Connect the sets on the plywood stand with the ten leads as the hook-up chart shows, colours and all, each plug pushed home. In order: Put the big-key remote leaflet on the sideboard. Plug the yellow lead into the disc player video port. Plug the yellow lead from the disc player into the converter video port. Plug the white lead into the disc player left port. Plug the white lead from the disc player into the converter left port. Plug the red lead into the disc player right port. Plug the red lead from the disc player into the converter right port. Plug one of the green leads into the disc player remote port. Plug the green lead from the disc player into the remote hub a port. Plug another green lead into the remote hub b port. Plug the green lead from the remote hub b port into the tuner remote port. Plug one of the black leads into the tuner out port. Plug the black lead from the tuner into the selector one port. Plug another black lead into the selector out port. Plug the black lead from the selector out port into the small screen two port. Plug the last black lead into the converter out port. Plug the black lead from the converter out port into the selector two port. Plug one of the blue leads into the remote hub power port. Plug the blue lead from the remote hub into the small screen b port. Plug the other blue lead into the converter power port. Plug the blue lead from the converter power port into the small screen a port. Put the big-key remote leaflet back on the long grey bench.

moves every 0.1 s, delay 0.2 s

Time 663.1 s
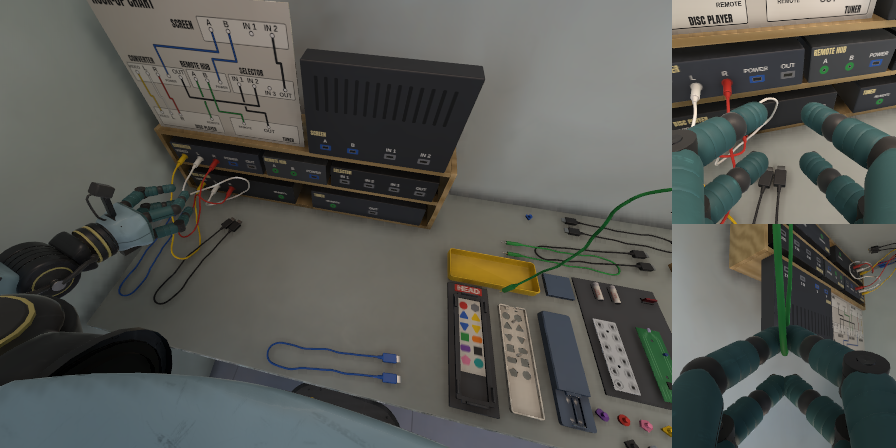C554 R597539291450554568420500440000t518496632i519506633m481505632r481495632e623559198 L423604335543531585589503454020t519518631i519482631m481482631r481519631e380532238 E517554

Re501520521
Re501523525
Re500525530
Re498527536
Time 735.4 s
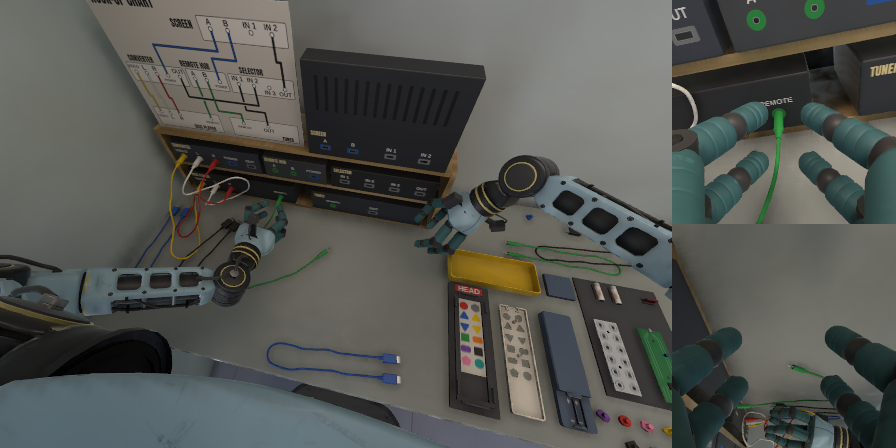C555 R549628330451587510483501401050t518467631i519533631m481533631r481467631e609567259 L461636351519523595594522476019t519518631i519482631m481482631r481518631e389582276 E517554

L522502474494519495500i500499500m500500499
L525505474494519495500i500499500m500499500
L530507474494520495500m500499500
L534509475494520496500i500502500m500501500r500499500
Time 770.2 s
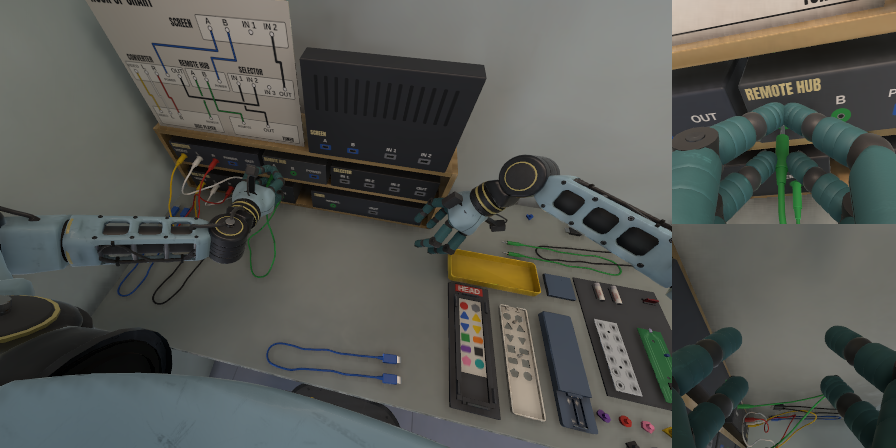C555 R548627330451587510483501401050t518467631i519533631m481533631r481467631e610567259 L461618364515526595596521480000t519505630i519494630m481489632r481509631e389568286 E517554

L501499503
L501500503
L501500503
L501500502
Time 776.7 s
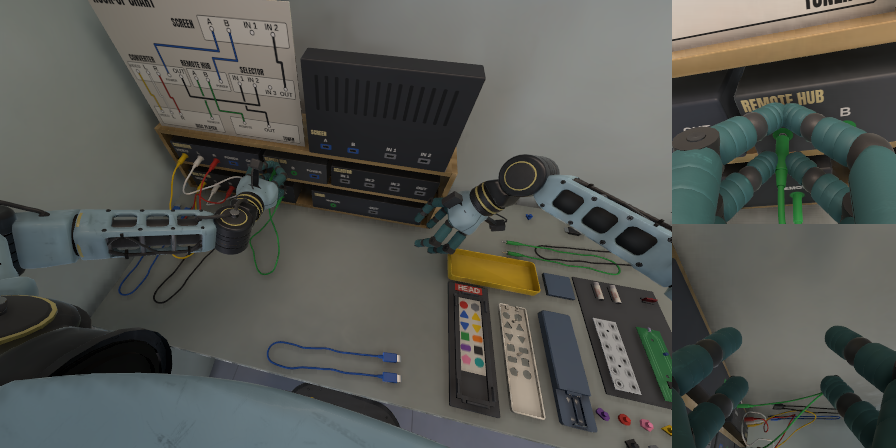C554 R549627331451587510483502401050t518467631i519533631m481533631r481467631e610567260 L462618369514527595596521480000t519504630i519495630m481489632r481508631e391569289 E517554

L502499506
hold
L501499505
hold
L501500504
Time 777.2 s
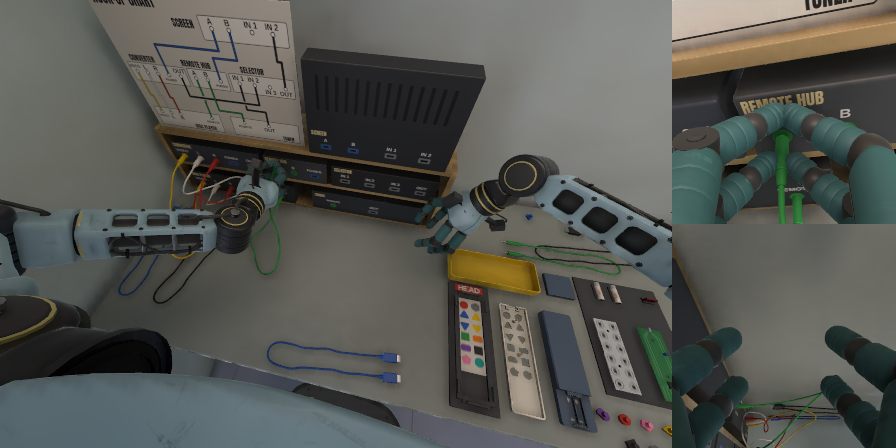C554 R549627331451587510483502401050t518467631i519533631m481533631r481467631e610567260 L463618369514527595596521480000t519504630i519495630m481489632r481508631e391569289 E517554

hold
L501500504
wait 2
L500500501
hold
L500500500
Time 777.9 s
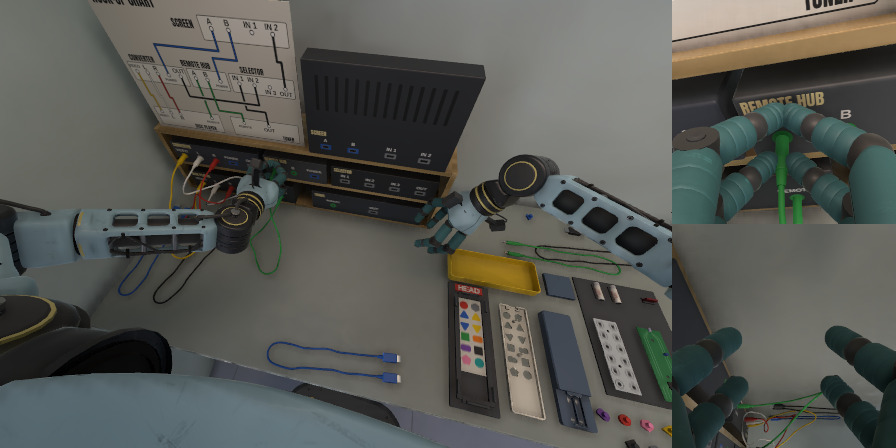C554 R549627331451587510483502401050t518467631i519533631m481533631r481467631e610567260 L462618370514527595596521480000t519504630i519495630m481489632r481508631e391569289 E517554

L499500499
L499499497
L499499496
hold
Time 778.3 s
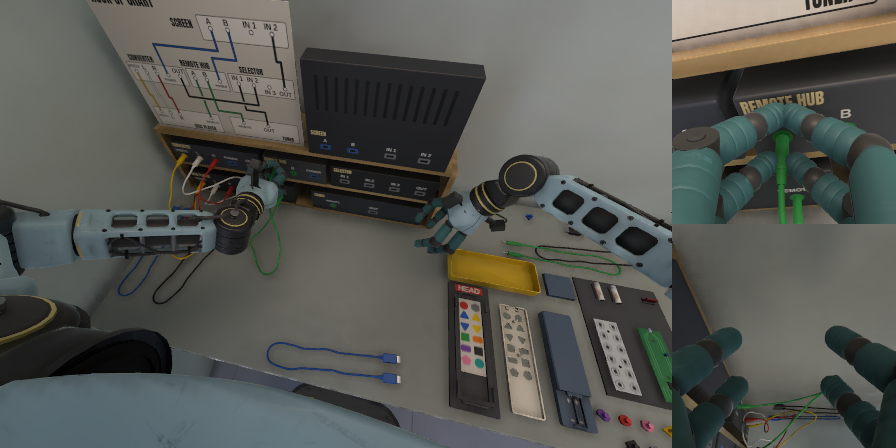C554 R549627330451587510483501401050t518467631i519533631m481533631r481467631e609567260 L462618369515526595596521480000t519504630i519495630m481489632r481508631e390569288 E517554

hold
hold
hold
L500500496
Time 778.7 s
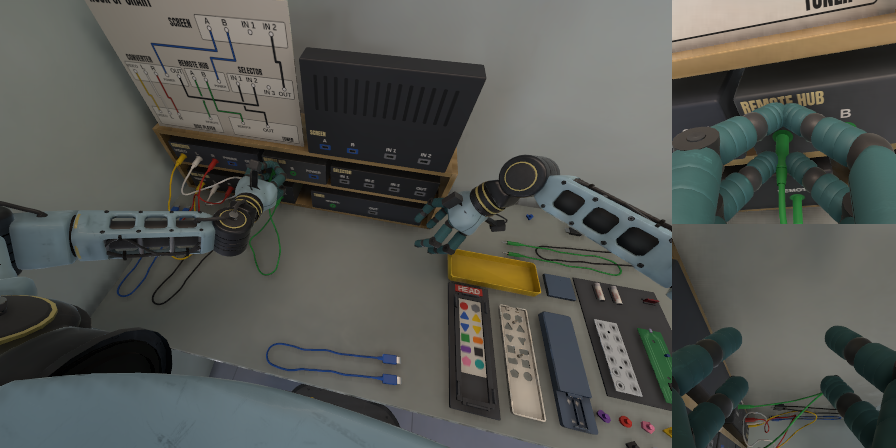C555 R548627330451587510483501401050t518467631i519533631m481533631r481467631e610567259 L462618368515526596596521480000t519504630i519495630m481489632r481508631e390569287 E517554

hold
hold
L500499498500500500500
hold
hold
hold
L500499499
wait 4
Lt500480488i500531477m500535476r500467477
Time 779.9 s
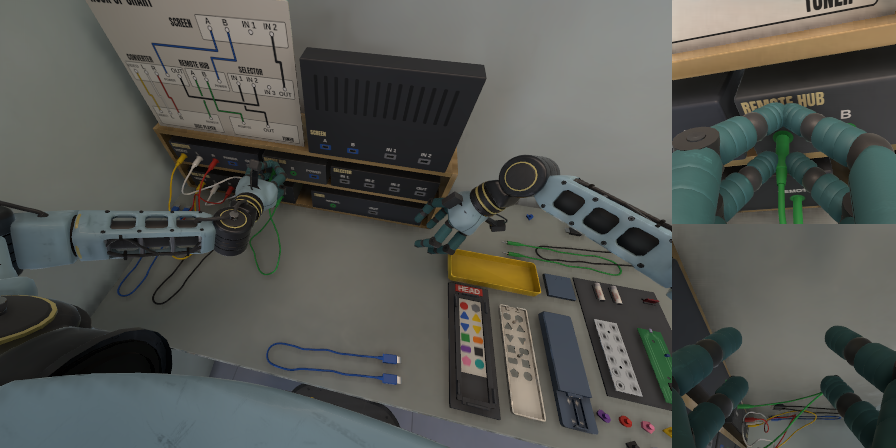C555 R548627330451587510483501401050t518467631i519533631m481533631r481467631e610567259 L462618368515526596596521480000t519505630i519495630m481489632r481508631e390569288 E517554

Lt500494495i500514490m500519489r500483490
Lt500508501i500495500m500500498r500502499
Lt500512501i500488501m500494499r500508500
Lt500510502m500493500r500509501
Lm500494500r500508500
Lm500498500r500503500
hold
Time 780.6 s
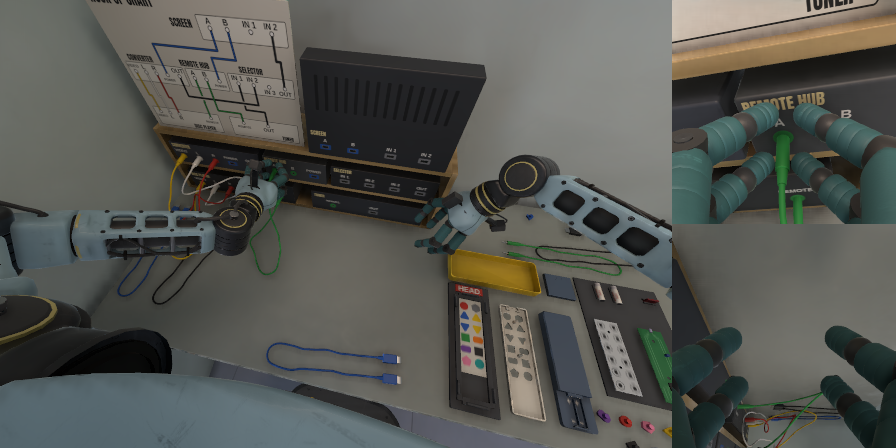C555 R548627330451587510483501401050t518467631i519533631m481533631r481467631e610567259 L462618368515526596596521480012t519515631i519487631m481485631r481514631e390569287 E517554

Lr500499500
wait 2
E498499
E482497
E453493
E419488
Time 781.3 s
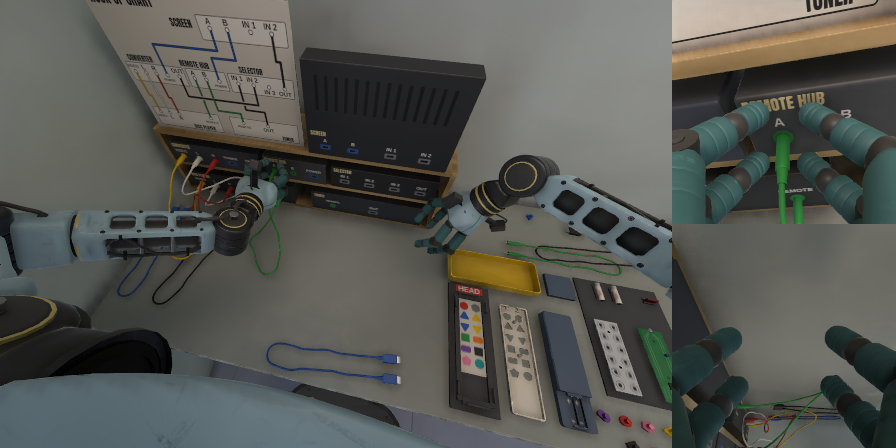C554 R548627330451587510483501401050t518467631i519533631m481533631r481467631e609567259 L462618368514526596596521480017t519517631i519483631m481482631r481517631e390569287 E517554

E390483
E370480
E364480
E371481
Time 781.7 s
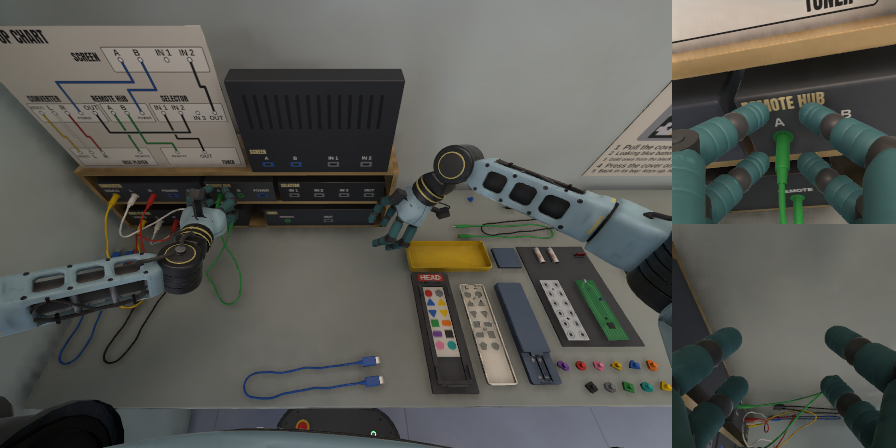C552 R518628339450587495512501401050t518467631i519533631m481533631r481467631e597568288 L424619351487526596597521508017t519517631i519483631m481482631r481517631e378570253 E500552

E393484
E425489
hold
hold
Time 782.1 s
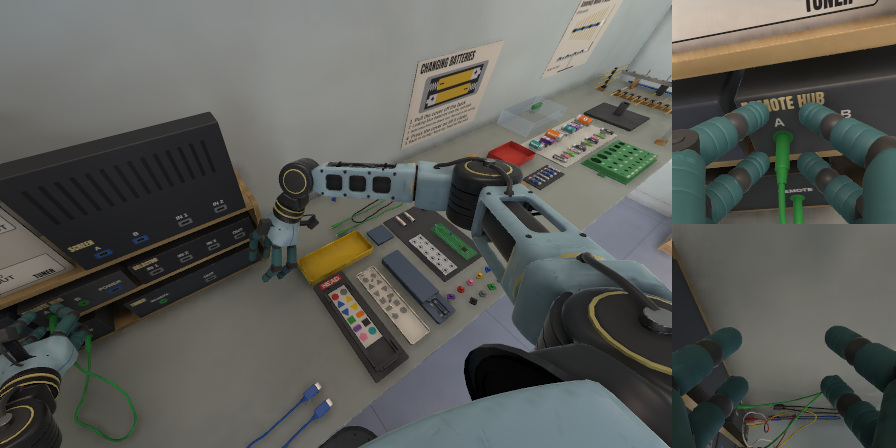C547 R456630330461587470563501422050t518467631i519533631m481533631r481467631e550570330 L371621290438526574578521559017t519517631i519483631m481482631r481517631e384572183 E468547

hold
hold
hold
hold
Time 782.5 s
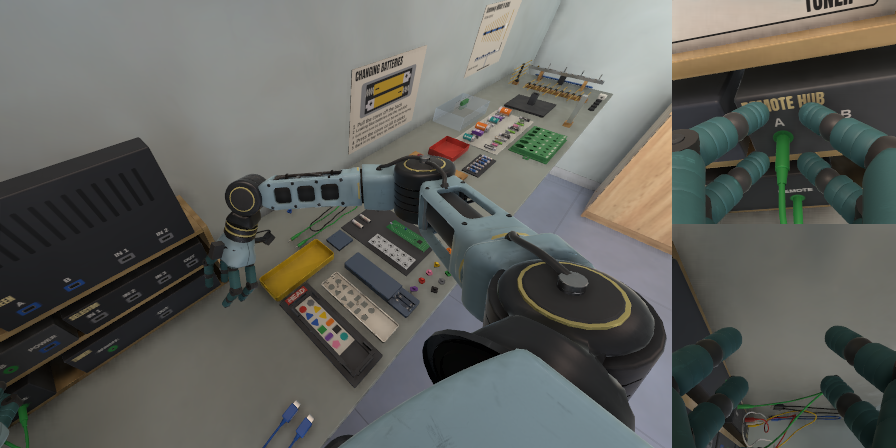C546 R442630323465587464573501432050t518467631i519533631m481533631r481467631e535570335 L363621271428526564569521569017t519517631i519483631m481482631r481517631e392572167 E460546

hold
R509490500t500502500i500497500m500497500r500503500 L503500498
R516481501t500505500i500492499m500492499r500508499 L504500496
R521478502498503499500i500495500m500495500r500505500 L506500495
R520481503495506498500t500505500i500495500m500495500r500505500 L506499495
R515489504491511496500t500505500i500497500m500497500r500503500 L506499495
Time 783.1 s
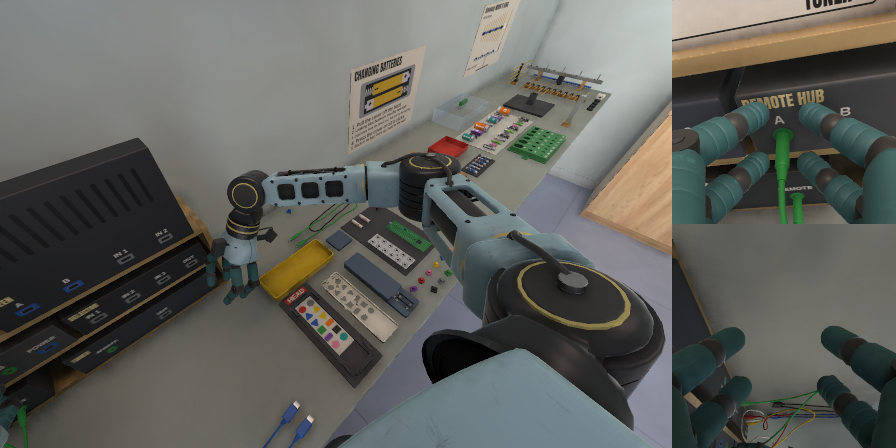C546 R445627323465587465573501432043t518470631i519529631m481529631r481471631e537569336 L364621270428526564569521569017t519517631i519483631m481482631r481517631e392572166 E460546

R510497505488514495500t500503499i500496499m500495499r500505499 L505499495t500501500i500499500
R506503506487517493500t500504500i500496500m500496500r500504500 L505498496
R503506505486518493500i500496499m500496499r500504499 L505498496
R502508505486519493500t500506499i500491498m500492498r500508498 L505498495
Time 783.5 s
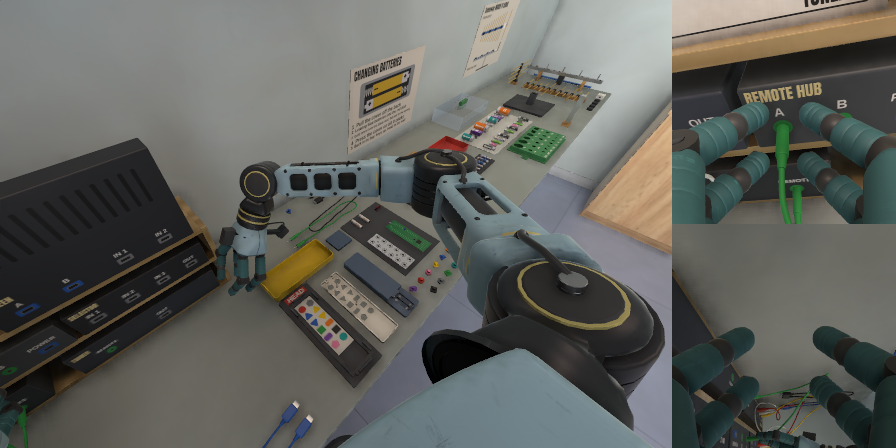C546 R449624325464584460562490423033t518475631i519524630m481524631r481477631e543569336 L365621269428526564569521569019t519517631i519483631m481482631r481517631e392571165 E460546

R502509505486519493500t500504500i500496500m500496500r500504500 L504498494r500501500
R502507506486519493500t500504500i500498501 L504498495
R503506506486519493500t500503501i500498502m500498502r500501502e502503499 L504498495
R505503506486518493500t500502500i500497500m500498500r500502500e504501500 L504498496
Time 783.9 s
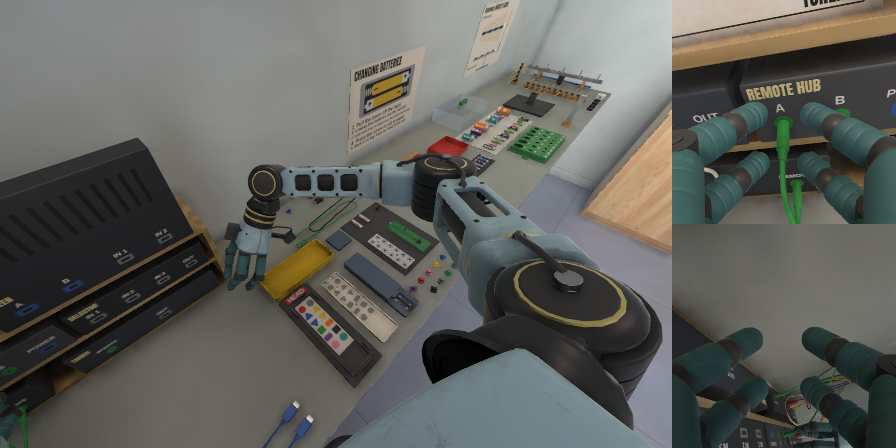C546 R449626326462581455543472414023t518480631i519519630m481519630r481482630e543571336 L367621267428526564569521569019t519518631i519482631m481482631r481518631e393571164 E460546

R508501506486518493500t500502500i500498500m500498500r500501500e506500500 L504498496
R510499506486518492500t500504499i500495498m500495498r500506498 L505498496
R512497507485518492500t500499500i500501500m500501500r500499500 L505498497500501499500
R514496508485518492500t500502499i500496499m500496499r500504499 L505498497
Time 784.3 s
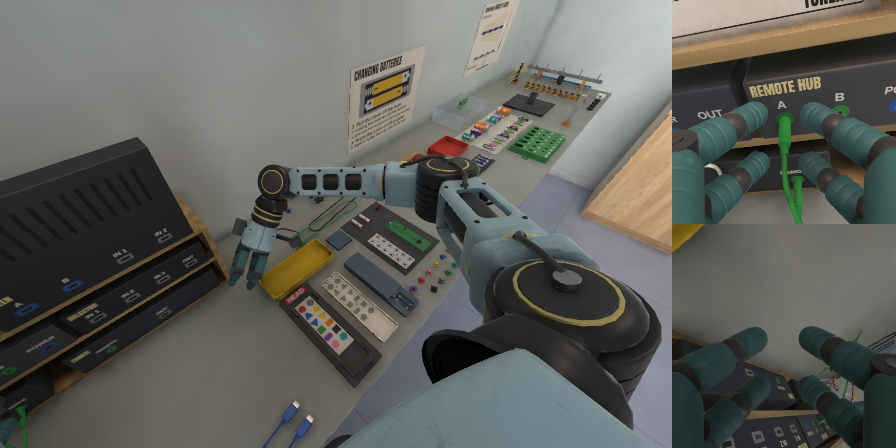C546 R451626328459577451523456413017t518483631i519516630m481516630r481483630e545571336 L368620266428526564569521569019t519518631i519482631m481482631r481518631e393570163 E460546

R516496509485518492500t500499501i500502501m500502501r500498501 L505499496501502498500
R518496509485518492500 L504499496
R519496509485517492500 L504499496501502498500
R519496509485517492500 L504498496
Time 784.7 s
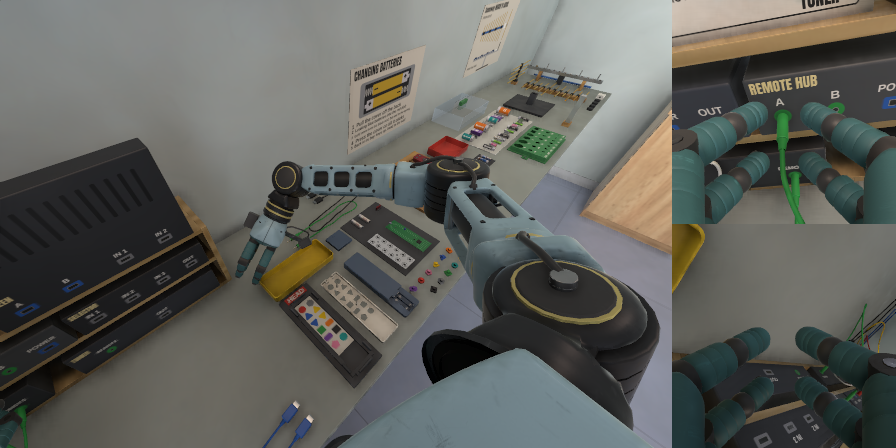C546 R454625331455572447501441419016t518483631i519516630m481516630r481484630e550571335 L369620265429526566570520568019t519518631i519482631m481482631r481518631e393569162 E460546

R518496509485517492500 L505498497501502499500
R518496509485517491500 L505497497501502499500
R518496510485517491500 L504497497501502498500
R519497511485517491500 L503497496
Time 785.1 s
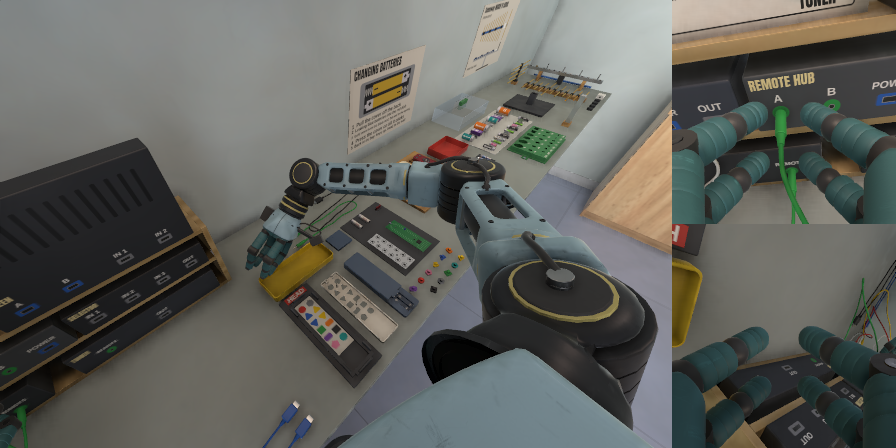C546 R459624334452568445483431430018t518483631i519517631m481517631r481483631e554571335 L370619265431527567572518567019t519518631i519482631m481482631r481518631e394568161 E460546

R519497511484517491500 L503497496501501498500
R519497511484517491500 L504497496
R518497510485515492500 L504497497501502499500
R513498507489511494500e507496499
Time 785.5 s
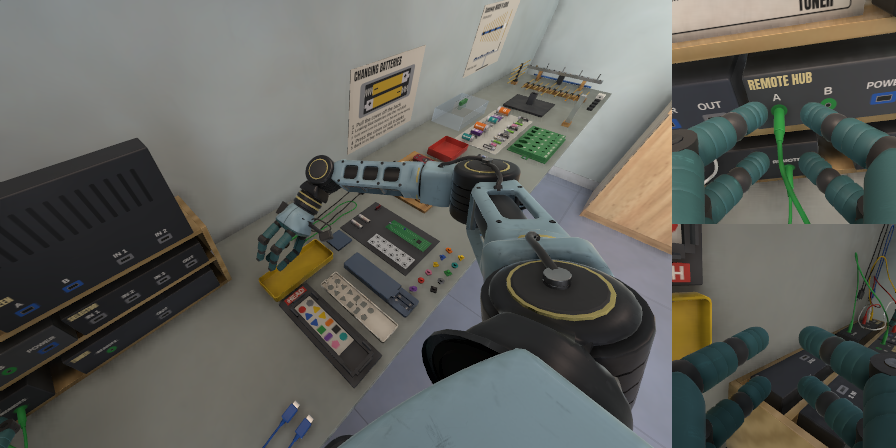C546 R464622338448563443463423448018t518483631i519517631m481517631r481483631e559570334 L371619264432528568573516566019t519518631i519482631m481482631r481518631e394566159 E460546

hold
hold
hold
hold
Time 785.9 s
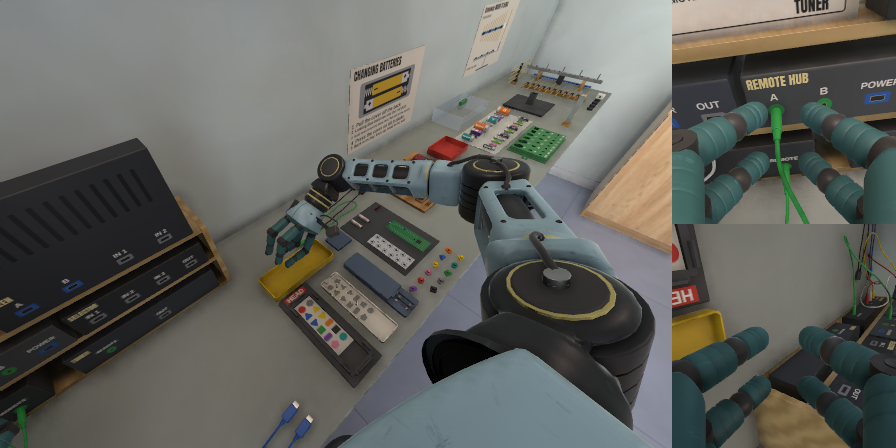C546 R467622340445560442453420462018t518483631i519517631m481517631r481483631e562569333 L372618263434528569574515565019t519518631i519482631m481482631r481518631e394565158 E460546

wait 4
R500500498 L500499499
hold
hold
hold
R507499502495505497500 L502499498500500499500
